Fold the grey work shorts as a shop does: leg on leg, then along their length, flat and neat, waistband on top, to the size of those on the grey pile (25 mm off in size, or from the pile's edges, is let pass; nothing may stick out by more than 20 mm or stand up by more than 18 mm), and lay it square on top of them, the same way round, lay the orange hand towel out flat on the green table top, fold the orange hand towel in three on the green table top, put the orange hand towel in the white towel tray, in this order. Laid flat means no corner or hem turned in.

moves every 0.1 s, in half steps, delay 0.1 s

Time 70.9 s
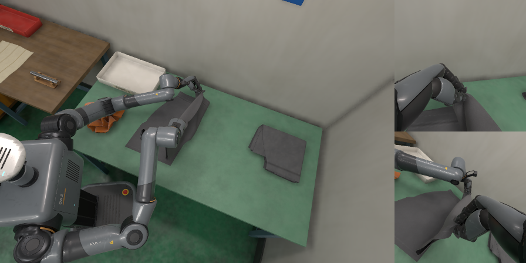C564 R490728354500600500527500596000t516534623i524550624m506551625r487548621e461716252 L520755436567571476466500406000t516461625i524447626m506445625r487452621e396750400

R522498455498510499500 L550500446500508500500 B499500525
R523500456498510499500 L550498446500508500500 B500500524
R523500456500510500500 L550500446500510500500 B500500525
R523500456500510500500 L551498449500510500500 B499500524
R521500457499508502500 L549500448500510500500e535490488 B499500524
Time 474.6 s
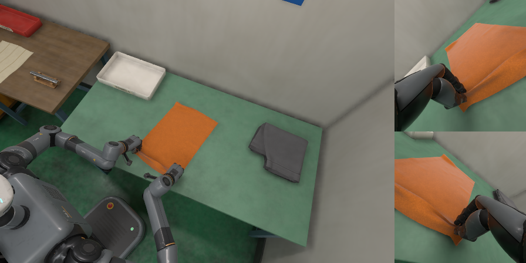C564 R490783321502600503555496583001t516534624i524551625m506551626r487547621e492723210 L439782354502600503445504416000t517465624i524448625m506448624r487452621e338753357

R507466508507500495500 L506468513507500495500
R509462512507502495500 L507462516507500495500
R507460516508502493500 L510460519507502495500
R510456522511502493500 L513456526510502494500e506478517
R513452526511502493500 L514454531511502493500
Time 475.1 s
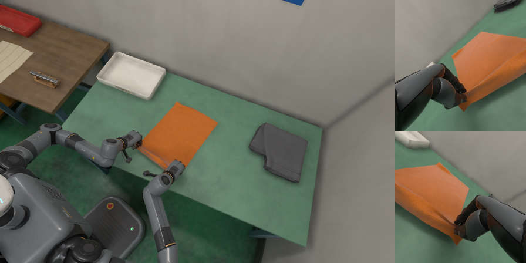C564 R492773325507599510556488582000t516534624i524551625m506551626r487547621e492721211 L441773359507599510445512417000t517464624i524448625m506448624r487452621e340750360

R515450530511502493500 L517450535512502491500
R518446533512502491500 L518448541512502491500
R520442537515502490500e507492520 L520442544514504492500
R521440540515502490500 L522440545515504490500
R521436543515502490500 L524438546515502490500
